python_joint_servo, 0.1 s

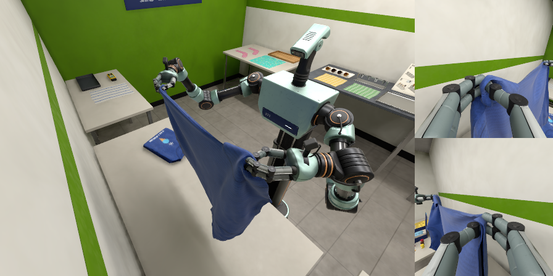R joints 55 36 94 88 -68 67, 645 -256 1530, 67 75 0, 75 -67 -1, 0, tips 0 -5 146, 12 5 147, -12 4 147. L joints 54 35 102 75 -66 78, 643 251 1540, 77 -64 0, -64 -77 0, 0, tips 0 7 146, 12 -6 148, -12 -6 147. Torso joints 849. Base. Camera 912 438 1895, -44 -61 -67, -81 59 0
right.servo_j([0.966, 0.625, 1.637, 1.534, -1.186, 1.172])
right.gripper.move(0.000)
right.move_thumb(0.000, -0.005, 0.146)
right.move_index(0.012, 0.005, 0.147)
right.move_middle(-0.012, 0.004, 0.147)
left.servo_j([0.945, 0.611, 1.778, 1.311, -1.149, 1.361])
left.gripper.move(0.000)
left.move_thumb(0.000, 0.007, 0.146)
left.move_index(0.012, -0.006, 0.148)
left.move_middle(-0.012, -0.006, 0.147)
torso.move(0.849)
base.move(0.000, 0.000, 0.000)

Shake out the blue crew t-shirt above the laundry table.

right.servo_j([0.884, 0.554, 1.524, 1.541, -1.131, 0.974])
right.gripper.move(0.001)
right.move_thumb(0.000, 0.026, 0.125)
right.move_index(0.012, -0.021, 0.132)
right.move_middle(-0.012, -0.020, 0.133)
left.servo_j([0.843, 0.543, 1.682, 1.320, -1.054, 1.173])
left.move_thumb(0.000, -0.026, 0.125)
left.move_index(0.012, 0.020, 0.133)
left.move_middle(-0.012, 0.019, 0.133)
